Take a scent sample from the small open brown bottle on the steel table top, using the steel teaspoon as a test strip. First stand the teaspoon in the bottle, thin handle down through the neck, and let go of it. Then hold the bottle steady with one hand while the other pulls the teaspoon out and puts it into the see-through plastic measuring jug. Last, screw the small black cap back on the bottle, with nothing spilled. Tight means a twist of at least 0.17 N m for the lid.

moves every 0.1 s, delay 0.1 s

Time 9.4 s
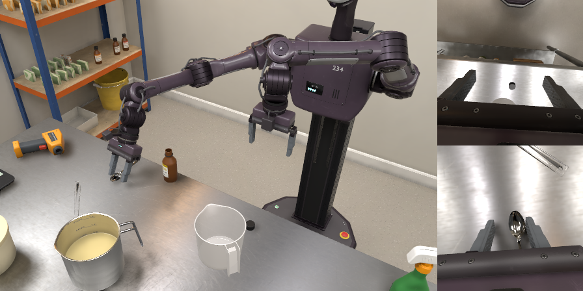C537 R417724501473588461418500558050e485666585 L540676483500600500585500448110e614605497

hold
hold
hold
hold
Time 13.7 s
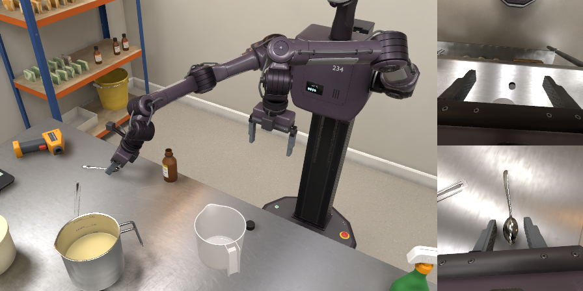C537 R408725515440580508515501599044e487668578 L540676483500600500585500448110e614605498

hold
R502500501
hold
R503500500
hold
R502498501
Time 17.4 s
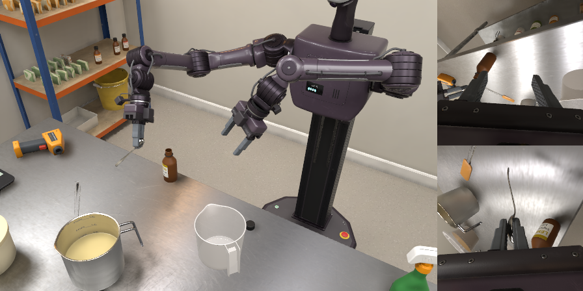C537 R438693506500575433541561568009e482665604 L508681494446584502540528413072e621613486

R525464496496510476500e497482500 L467526511491513520500
R524462495500513476500e497481495 L470530510490512520500
R524462495503514476500e497478491 L471531510489511519500
R523465497505515476500e497474493 L471533511489510519500
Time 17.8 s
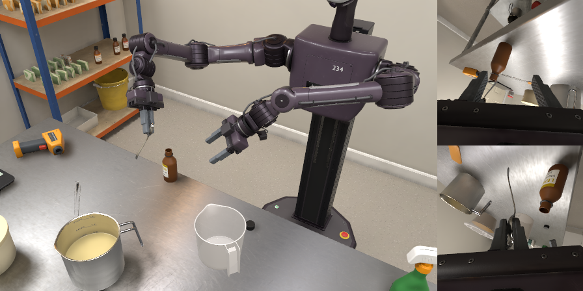C537 R450675504516568428575539553009e481656607 L491695499423563504511520403072e616628482

R522468498506515477500e498473496 L471535512489509518500
R521473499506514478500e500476497 L474534510489507517500
R520479499506513480500e500483497 L478531509489506515500
R516490498505510485500e500490498 L485522507492504511500
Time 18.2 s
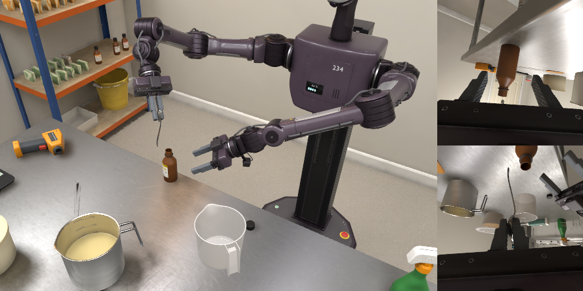C537 R457664503522568430592510539009e481647607 L480709503411546505498507400072e610640483

R512501498503506490500e500496500 L492514505495502507500
R507505500e500500502 L497507502497501504500
R503506501e501498501
R502503501500500500500e500499500
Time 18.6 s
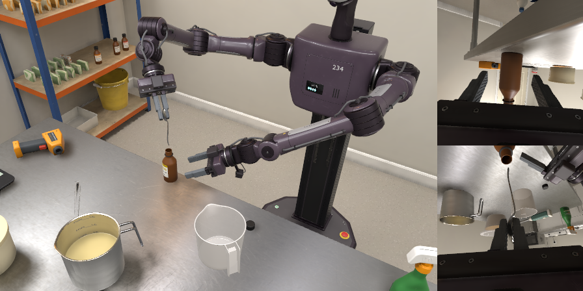C537 R461664502525568431595497531009e481645608 L476714505408538505494500400072e605649486

R502500501
hold
hold
hold
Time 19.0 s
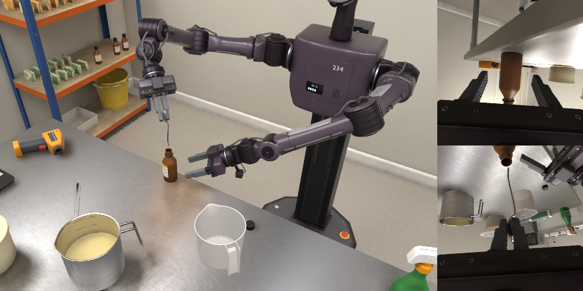C537 R461665502525568431595497531009e481645609 L476714505408538505494500400072e605649486

hold
hold
L503498500
hold
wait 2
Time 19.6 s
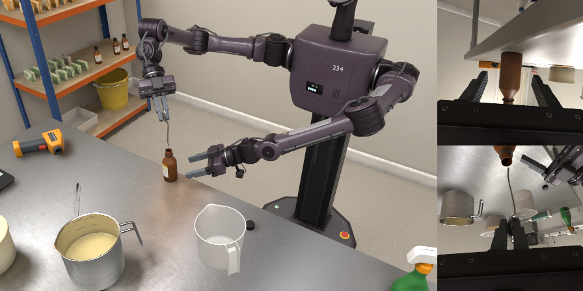C537 R461665502525568431595497531009e481645609 L476714505408538505494500400072e605649485

R501501500
R501504500
R501511501e500501503
R502517502e500503507
R503522502e500507507
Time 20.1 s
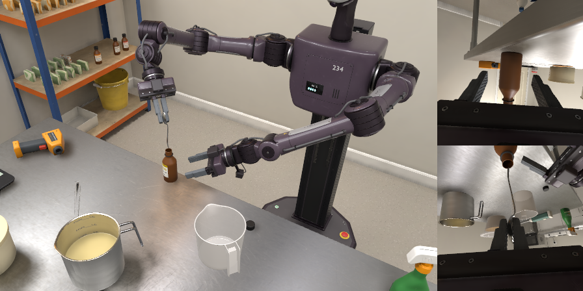C537 R460668502525568431595497531009e481645610 L476714505408538505494500400072e605649485

R502529502
R502534501
R502535500
R502530500
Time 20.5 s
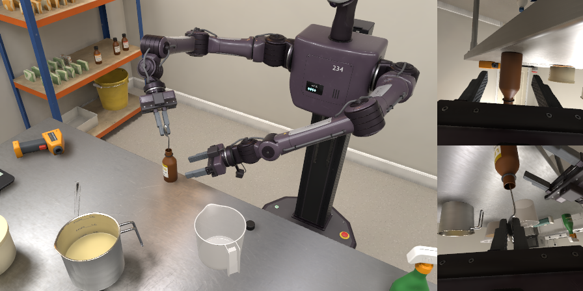C537 R461681503525568431595496531009e482649614 L476714505408538505494500400072e605649485

R501524501
R501515501 L502499501
R502507501500500500529
R502502501
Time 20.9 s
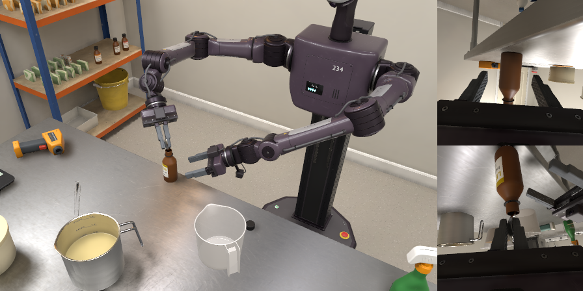C537 R460693503525568431595497531009e482652616 L476714505408538505494500400072e605649485

R502500500
hold
hold
hold
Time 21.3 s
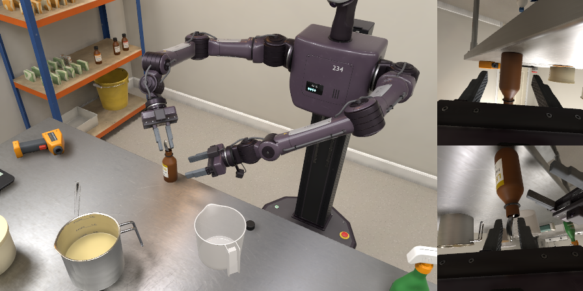C537 R461693503525568431595496531031e482652616 L476714505408538505494500400072e605649485

hold
hold
R500497505496501498500 L498499501
R498495509490501495500 L494499501
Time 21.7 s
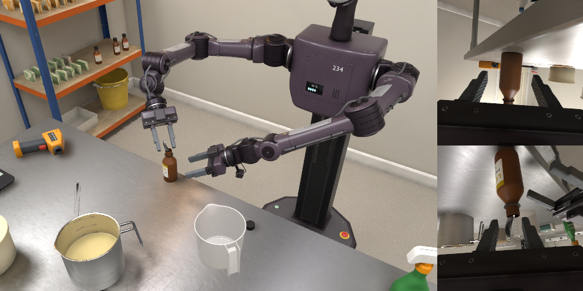C537 R461693503525568431595496531038e482652616 L476714505408538505494500400072e605649485

R494492516483502490500 L488500502
R492490520479502488500 L482500502
R494491519482501490500 L478500502
R498493513487501493500 L478499501e483520517
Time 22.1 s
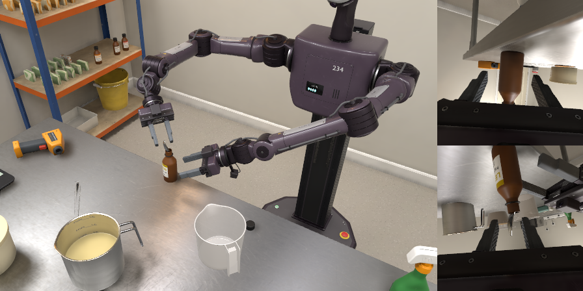C537 R458690509531547417595491530038e486654629 L470714505408538506494500400072e601652489

R501495505493500496500 L479500500
R502498501 L482502499
L487501501
L493499501500500501460e493513511
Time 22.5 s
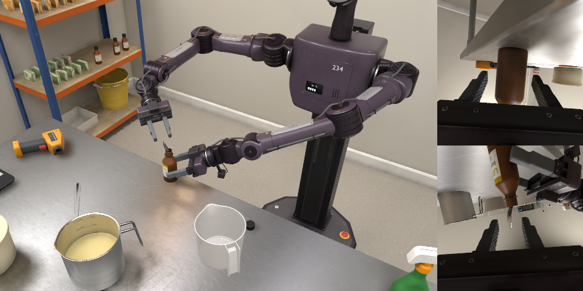C537 R457689512534534412594488531038e487653633 L460715505408538506494500400072e595658496

L498499502500500501460
L501499500500500500460
L502498500
L502498500500500500460
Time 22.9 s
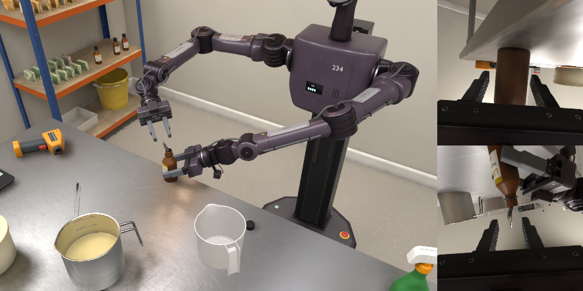C537 R457689512534534412594488531038e487653633 L457716506407537506494500400060e593661499

L502499500500500500460
L502499500500500500490
L502499500500500500490
L502499500500500500490
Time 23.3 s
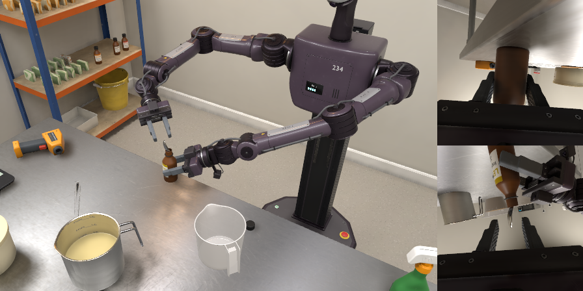C537 R456689512534534412594488531038e487653633 L457715505408538506494500400046e593661499

hold
hold
hold
L502499501
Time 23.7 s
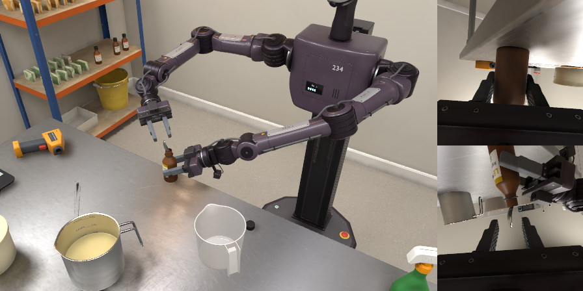C537 R456689512534534412594488531038e487653633 L457715505408538506493500400046e593661499

hold
hold
R503500498497501499497
R504502494494502497507
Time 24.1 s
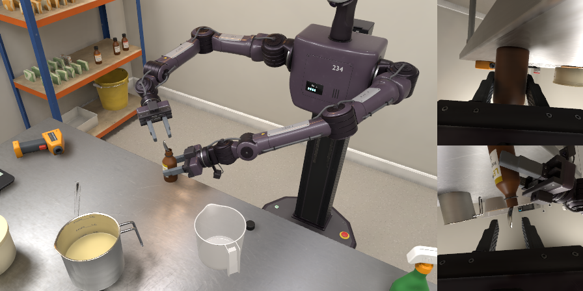C537 R457689512534534412594488531038e487653633 L457715505407538506494500400046e593661499

R505503489490502495500
R507504485488502494500
R507505482491502495500 L502499500
R507503482494502497500
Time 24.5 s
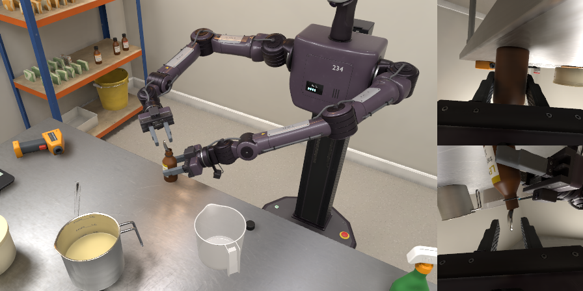C537 R458690507533520408594485531035e487656632 L457715506408538506494500400046e593661499

R506501486
R505500492499500500466
R503499496
hold
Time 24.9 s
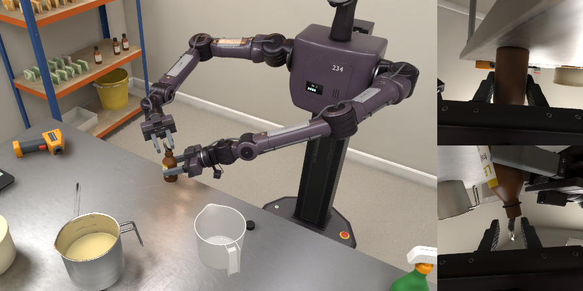C537 R460692501533514407594484530035e486659628 L457715505408538506493500400046e593661498

hold
R502499501
R502499501
hold
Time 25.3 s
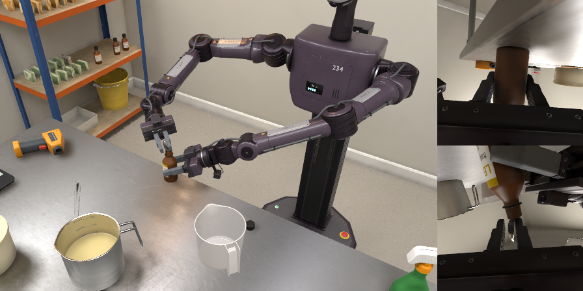C537 R460692501533514407594484531011e486659628 L457715505408538506493500400046e593661498

hold
hold
hold
R501494500
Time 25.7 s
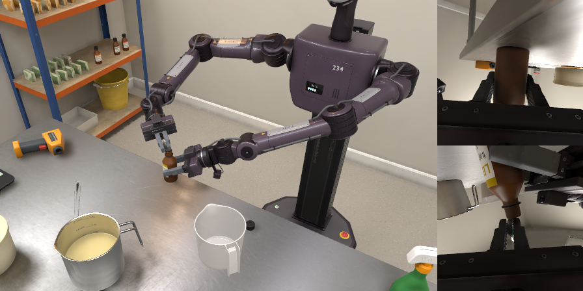C537 R460692501533514407594484530010e486659628 L457715505408538506493500400046e593661499

R501487500
R501475499
R501465498
R500460498
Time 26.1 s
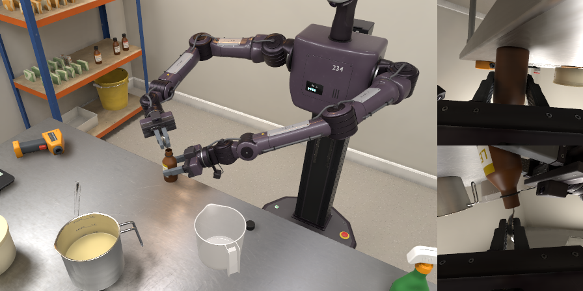C537 R460686500532514406594484530010e486658629 L457715505408538506493500400046e593661498

R499457498
R499457497
R500459494500501500500
R505467487501501501500
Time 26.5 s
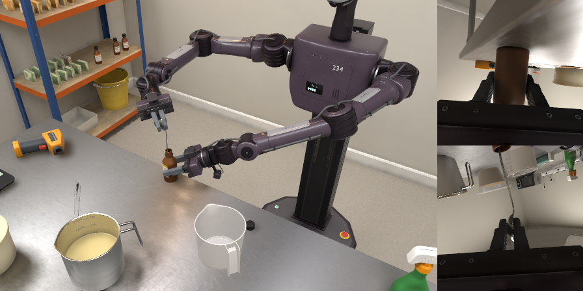C537 R459668499533515407594484530010e486655629 L457715505408538506494500400046e593661498

R511478479503501502500 L502499501
R518488467505503502500
R524495457507504502500e490499465
R528499454508504503500
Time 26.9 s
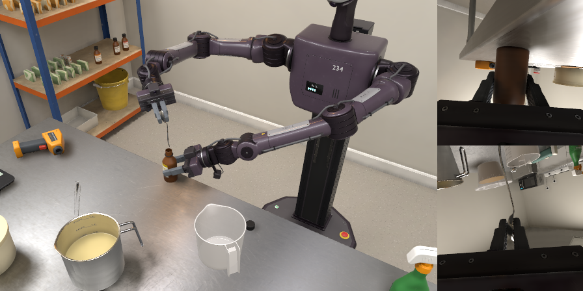C537 R464658487529521407595484526010e483654618 L457715505407538506494500400046e593661498

R528501455509504504500
R528505454509504503500
R529505453508504503500
R529505451508504503500
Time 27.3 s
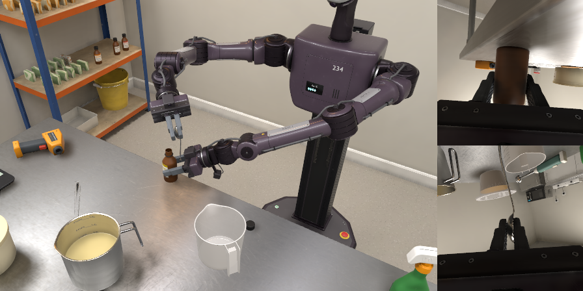C537 R476660466523534409597486519010e481653598 L457715505407537506494500400046e593661499

R528506451508504503500e508488444 Le497502504
R527507451508504503500e513485445
R526508453508504503500
R525508455508504503500
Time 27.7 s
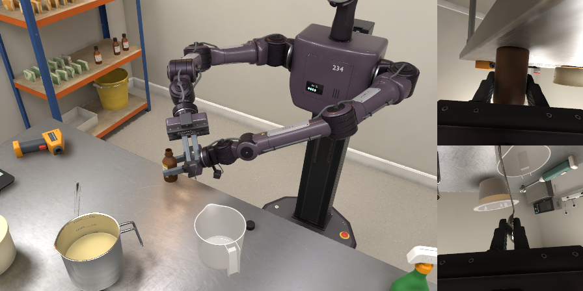C537 R487662446517545412598488513010e485649580 L457715505407537506494500400046e593661499

R525506457507504503500
R524506461507504503500
R521506465506503503500
R516504474504502502500
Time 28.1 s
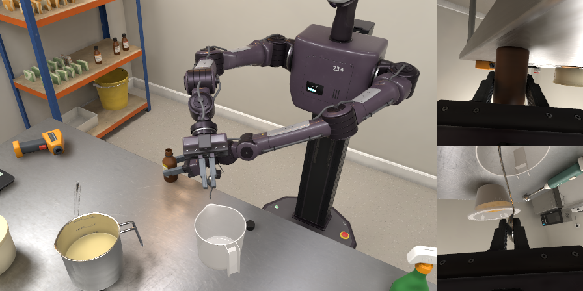C537 R498666426510556418599491506010e497643557 L457715505407537506493500400046e593661499

R510504485503502501500
R504502494
hold
hold
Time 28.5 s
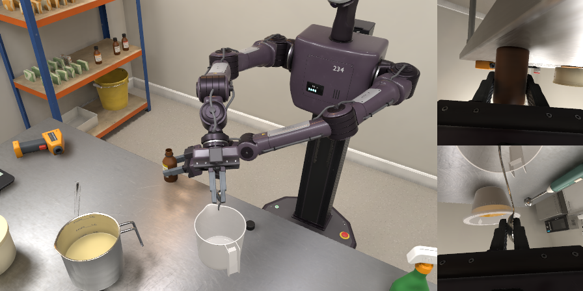C537 R502668418507560420600493503010e507640547 L458715505407537506493500400046e593661499

hold
hold
R503499501
hold
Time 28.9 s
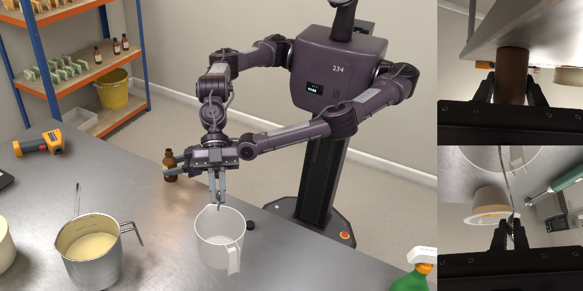C537 R502668418507560420600493503010e507640547 L457715505408538506494500400046e593661499

R503500501
hold
hold
hold
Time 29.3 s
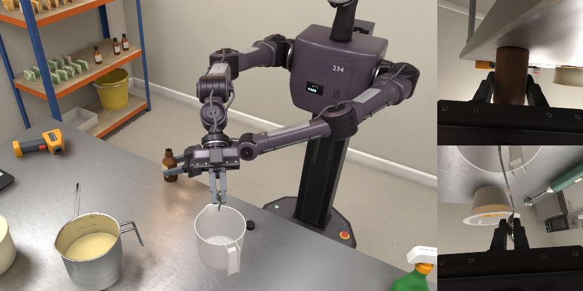C537 R502668418507560420600493503010e507640547 L457715505407538506494500400046e593661499

R502505502501500500500
R502513502
R503524503503500500500
R503533504504500500500
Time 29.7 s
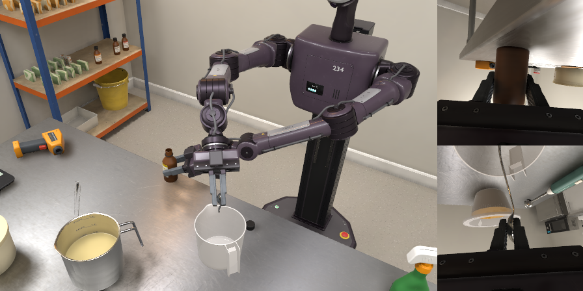C537 R502671418507561421600493503010e507641547 L458715505408538506494500400046e593661499

R503540504505500501500
R502543504505500501500
R503542503505500500500e510512491
R503538502504500500500
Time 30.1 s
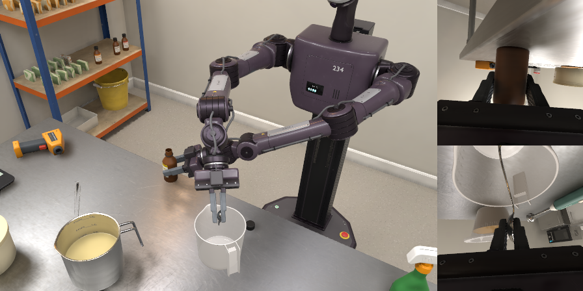C537 R503688419506566425600493503010e508648546 L458715505408538506494500400046e593661499

R502529502503500501500
R501522503
R501512502
R501506502500500500517
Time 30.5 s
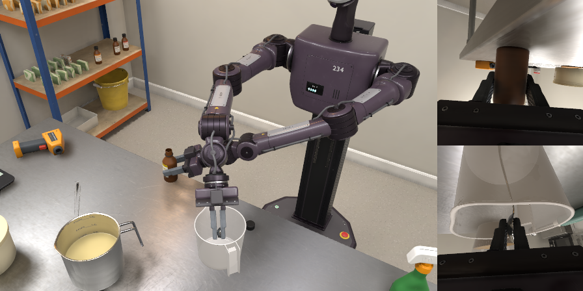C537 R503703419506570429600494503010e510652544 L457715505408538506493500400046e593661499

R502502502
hold
hold
hold
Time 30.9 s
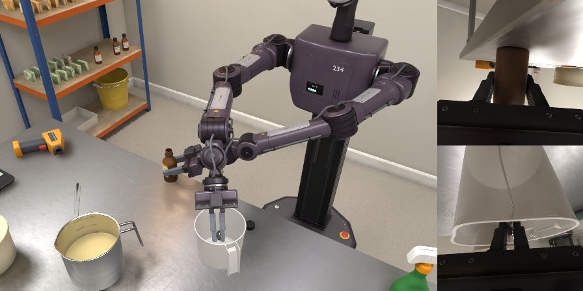C537 R503704419506570429600494503017e510653544 L457715505407537506494500400046e593661499

hold
hold
hold
hold
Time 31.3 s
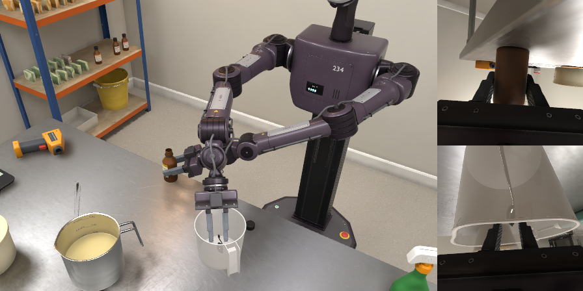C537 R502705419506570429600494503027e510653544 L457715505408538506494500400046e593661499

hold
R502498503
hold
R501499502
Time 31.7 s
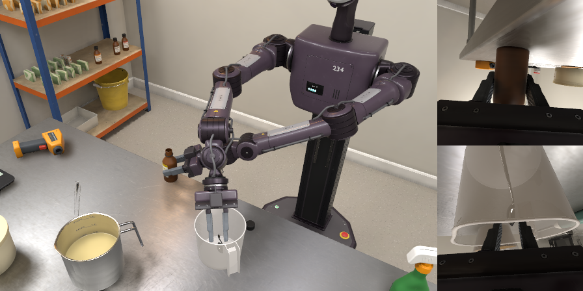C537 R502704419506570429600494503027e510653544 L457715505408538506493500400046e593661499

hold
hold
R503493504
R502486508
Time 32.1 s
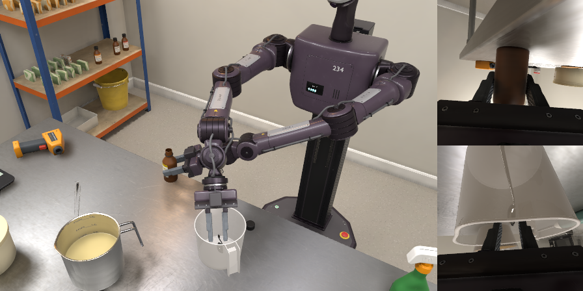C537 R502704419506570429600494503027e509653545 L457715505408538506493500400046e593661499

R500476512
R501468515501499501523
R503464516502496504500
R504466516503491509500
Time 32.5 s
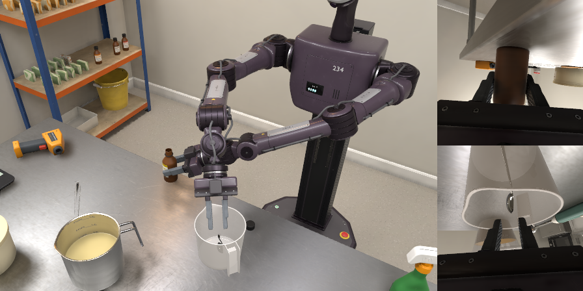C537 R502694424506570429600494503027e504649548 L457715505408538506494500400046e593661499

R507470513504484515500
R510475511505479520500
R512480510506476522500e517470491
R512483511507474523500
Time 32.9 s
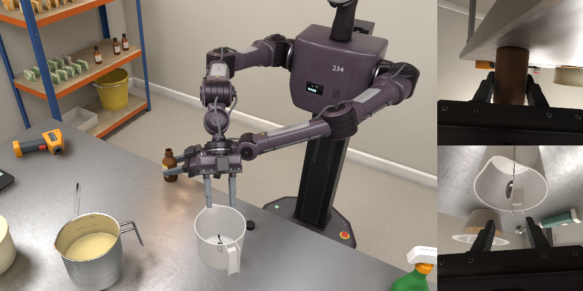C537 R504681429506575434595515526050e505638549 L457715505407537506494500400046e593661499

R512485512507472523500
R513489513508472521500
R513493513508471520500
R513497512507470520500
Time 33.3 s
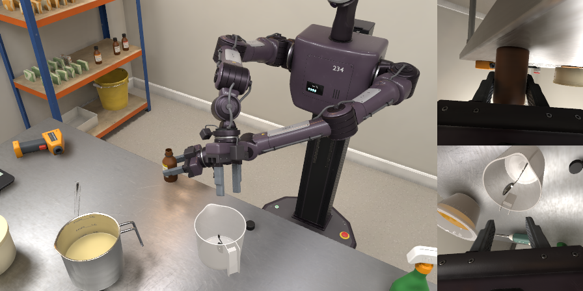C537 R509675434504583445566539564050e512627547 L457715505407537506494500400046e593661499

R513502512507470518500
R513506513508469517500
R512510513508469517500
R512515512508469515500
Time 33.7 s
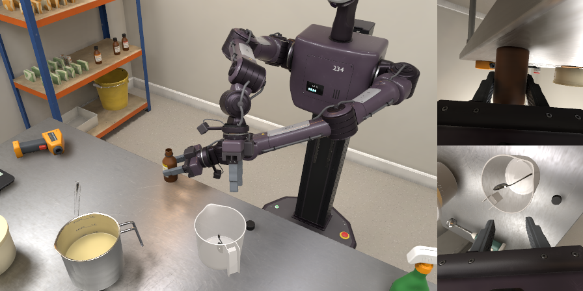C537 R514676439503590457517542589050e520621544 L457715505407537506494500400046e593661499

R512520511509467514500
R513525511509467513500
R513530512508467512500
R512533513508466510500
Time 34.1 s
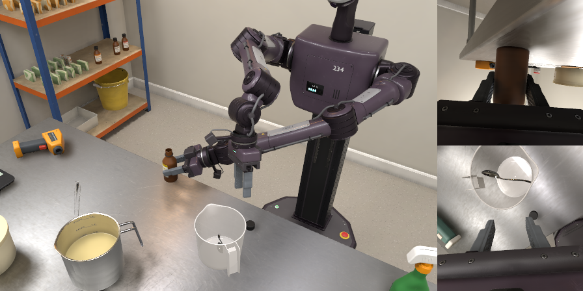C537 R519684444501595470463528588050e526620541 L457715505407537506493500400046e593661499

R511535514509466509500
R512537513509467508500
R512537511508468507500e513520487
R511534510507471506500e513524486
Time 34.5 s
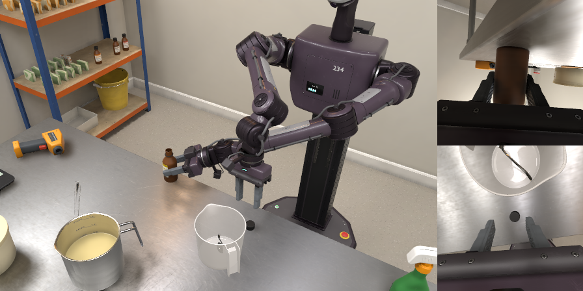C537 R523700449499599483420510559050e530623538 L458715505408538506494500400046e593661499

R508525508506479504500e512520489
R504514506504487502500e509513493
R503506505502494501500
hold
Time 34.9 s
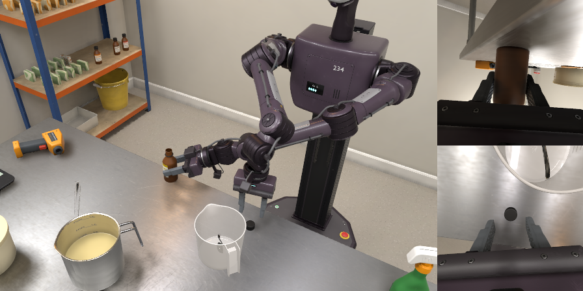C537 R527712452498600491404500529050e534630534 L458715505408537506493500400046e593661499

R501499502500500500500
hold
R501500502
R501504502
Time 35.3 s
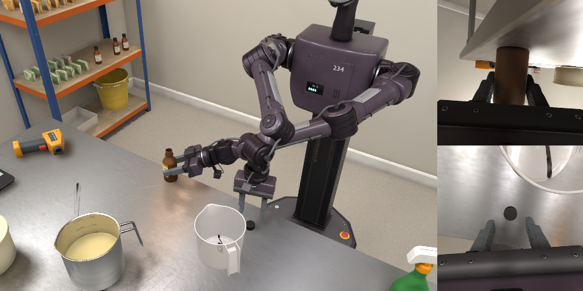C537 R527712452498600492404500528050e534630534 L458715505407538506494500400046e593661499

R501509502
R501516501
R501522500499500500500
R501523499e501522495
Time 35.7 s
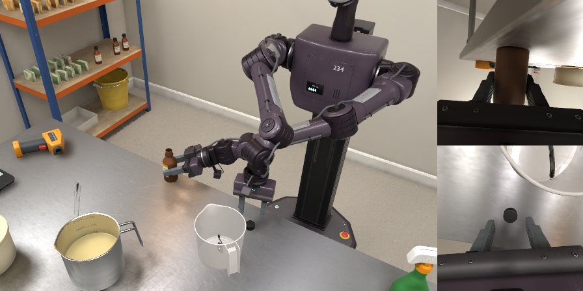C537 R527717452498600492404500528050e534632533 L458715505408538506494500400046e593661499

R500520501e504522495
R501513502e504515496
R501506502
hold
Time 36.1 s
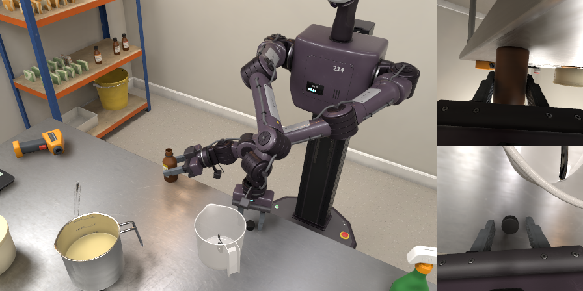C537 R526726451498600491404500528050e534639532 L458715505408538506493500400046e593661499

hold
hold
hold
hold
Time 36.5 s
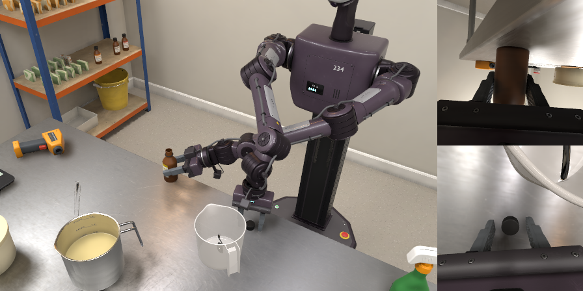C537 R526726451498600491404500528050e533639532 L458715505407537506494500400046e593661499

R501500503
hold
hold
R500499502
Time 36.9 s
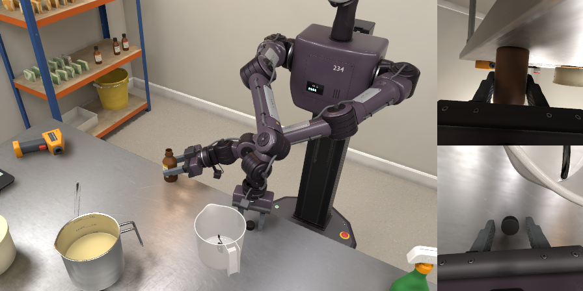C537 R526726451498600491404500528050e533639532 L458715505408538506494500400046e593661499

hold
R501499502500500500460
R502500502500500500460
R502500503500500500460
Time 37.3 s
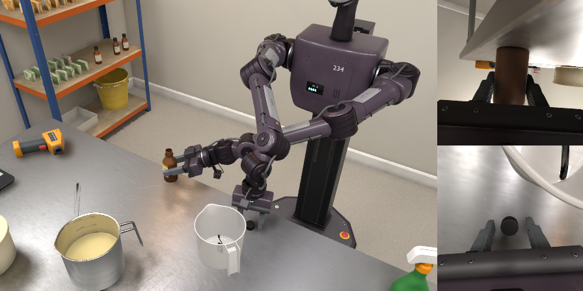C537 R526726451498600491404500528050e533639532 L458715505408538506494500400046e593661499

hold
R500499502500500500460
R501499502
R502498502
